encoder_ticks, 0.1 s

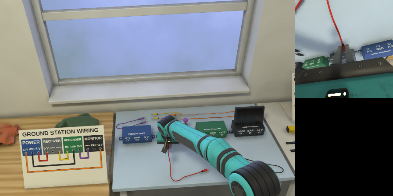R joints -51 -3 116 -13 50 35, 470 446 113, 32 13 -94, -39 92 -1, 11. Camera -576 39 1253, 72 36 -59, 42 -91 -3
1467,2012,3369,1902,2615,2442,11

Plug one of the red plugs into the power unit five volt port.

1428,2077,3327,1899,2592,2461,0
